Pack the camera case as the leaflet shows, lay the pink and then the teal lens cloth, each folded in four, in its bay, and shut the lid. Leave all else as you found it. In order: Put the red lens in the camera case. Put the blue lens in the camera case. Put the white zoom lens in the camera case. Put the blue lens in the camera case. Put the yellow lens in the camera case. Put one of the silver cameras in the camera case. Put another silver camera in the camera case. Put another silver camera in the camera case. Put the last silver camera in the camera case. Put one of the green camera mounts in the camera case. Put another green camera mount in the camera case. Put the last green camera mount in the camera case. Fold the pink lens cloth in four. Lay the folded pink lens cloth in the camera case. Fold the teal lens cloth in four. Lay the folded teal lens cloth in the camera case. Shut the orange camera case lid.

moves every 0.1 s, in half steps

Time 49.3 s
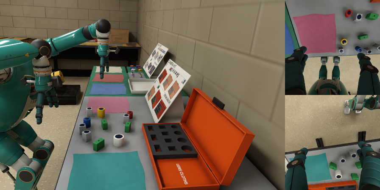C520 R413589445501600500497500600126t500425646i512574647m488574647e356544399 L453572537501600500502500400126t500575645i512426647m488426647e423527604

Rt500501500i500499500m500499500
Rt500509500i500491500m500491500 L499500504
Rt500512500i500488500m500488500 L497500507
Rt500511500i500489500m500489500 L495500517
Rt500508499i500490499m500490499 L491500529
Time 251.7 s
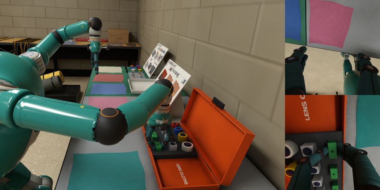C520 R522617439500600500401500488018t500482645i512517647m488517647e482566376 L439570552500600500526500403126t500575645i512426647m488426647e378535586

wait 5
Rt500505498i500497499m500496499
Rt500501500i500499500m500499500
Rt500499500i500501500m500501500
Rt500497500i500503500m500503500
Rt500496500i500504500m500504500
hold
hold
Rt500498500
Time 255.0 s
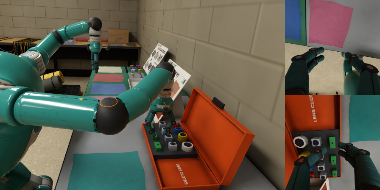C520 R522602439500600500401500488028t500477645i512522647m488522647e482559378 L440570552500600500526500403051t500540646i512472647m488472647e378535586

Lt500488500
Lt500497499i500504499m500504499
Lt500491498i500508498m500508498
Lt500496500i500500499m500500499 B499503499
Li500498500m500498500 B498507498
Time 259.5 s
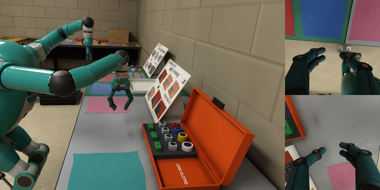C520 R479602496500600500400500502036t500473646i512526647m488526647e432560440 L416572617500600500517500401036t500527646i512474647m488474647e360535660

R492502514 L511512489500486500500
R493502519500498500500 L513512488500482500500
R492500520 L516514487500480500500
R488502523500498500500 L519518484500478500500
R487502527 L520520482500476500500
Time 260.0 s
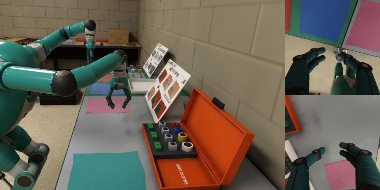C520 R476603502500600500400500500036t500473646i512526647m488526647e433560443 L420576613499600500535500406036t500527646i512474647m488474647e364535659

R486502529500496500500 L521520480500474500500
R485502531 L523520479501472498500
R485502531500498500500 L523522479501472498500
R485502531500496500500 L522522478500472500500
R485502531 L523522479500472500500
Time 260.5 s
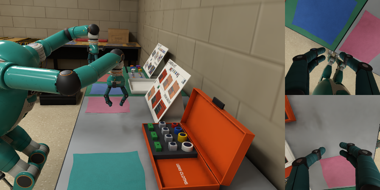C520 R472603511500600500400500497036t500473646i512526647m488526647e434561448 L427582607499600500559500419036t500527646i512474647m488474647e372536657

R485502531500498500500 L523522481500472500500
R485502531500496500500 L523522479500472500500
R485504531 L523522479500472500500
R485502531500498500500 L522522478501472498500e522496487
R485502531502496501500 L522520478501472498500e522498487
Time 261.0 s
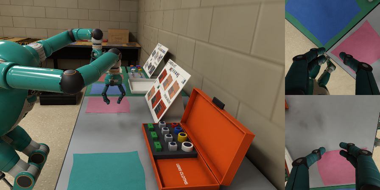C520 R468604519500600500400500494036t500473646i512526647m488526647e436562454 L433588602500600500579501438036t500527646i512474647m488474647e380537654

R485502531 L523520479500472500500
R485502531500498500500 L523522479498472499500
R487502532500496500500 L523522479498472499500
R485502531 L523522481500472500500
R486502529500498500500 L523522479501472498500
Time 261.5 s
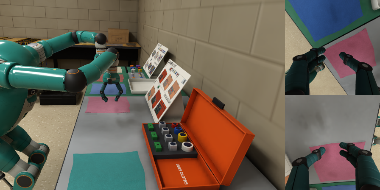C520 R464604528500600500400500492036t500473646i512526647m488526647e436562460 L440594596500600500592500462036t500527646i512474647m488474647e387539650

R485502531500496500500e503494525 L522522478501472498500
R485504531 L522522478500472500500
R485502531500498500500 L523522479500472500500
R485502531500498500500 L523522479500472500500
R485502531500496500500 L523520481500472500500
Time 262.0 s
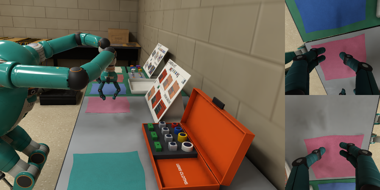C520 R461605536500600500401500489036t500473646i512526647m488526647e437562467 L445599591500600500599500485036t500527646i512474647m488474647e394542645

R487506527 L521520480500472500500
R489508522500498500500 L521520480501474498500
R492512514 L520518482501478498500e517502483
R496516509 L517516485500480500500e514502486
R499518504 L511518489500486500500e511502489
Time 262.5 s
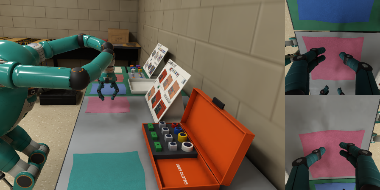C520 R458608541500600500401500487036t500473646i512526647m488526647e437563471 L451605585500600500599500510036t500527646i512474647m488474647e400543640

R500516500 L507524494500492500500e506508496
R500514500 L503524497500496500500
R500510500 L501524498
R500508500 L500518500
R500506500 L500514500
